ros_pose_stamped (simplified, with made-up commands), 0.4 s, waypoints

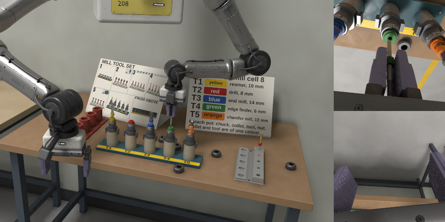R 481 -271 240, 1 0 -100, -25 -97 0, 94. L 69 138 204, 0 0 -100, 50 86 0, 11. Base. Camera 1295 -259 736, -89 27 -38, 27 96 6
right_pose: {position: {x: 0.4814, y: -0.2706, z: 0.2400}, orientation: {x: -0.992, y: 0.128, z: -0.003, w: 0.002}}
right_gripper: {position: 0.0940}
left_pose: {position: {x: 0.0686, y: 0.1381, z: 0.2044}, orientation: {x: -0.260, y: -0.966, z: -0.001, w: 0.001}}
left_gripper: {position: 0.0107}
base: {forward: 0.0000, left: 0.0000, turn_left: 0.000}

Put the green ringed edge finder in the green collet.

right_pose: {position: {x: 0.4814, y: -0.2702, z: 0.2400}, orientation: {x: -0.992, y: 0.128, z: -0.003, w: 0.002}}
left_pose: {position: {x: 0.0691, y: 0.1399, z: 0.1995}, orientation: {x: -0.260, y: -0.966, z: -0.001, w: 0.000}}
left_gripper: {position: 0.0060}
base: {forward: -0.0001, left: 0.0000, turn_left: 0.000}
